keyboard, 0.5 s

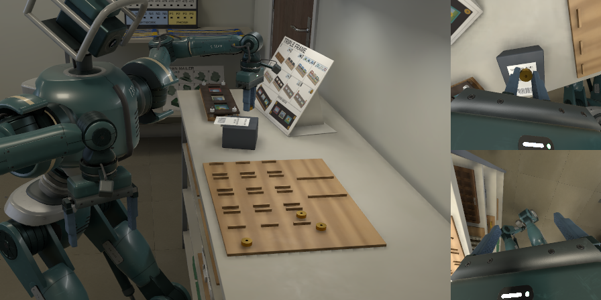R -222 573 933, 0 100 0, -84 0 -55, 110. L 92 576 1732, 0 100 -1, -49 -1 -87, 25. Base. Camera 1513, 1 39 92, 100 -3 0

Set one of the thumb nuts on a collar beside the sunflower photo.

L> a25 r3 w116 x9
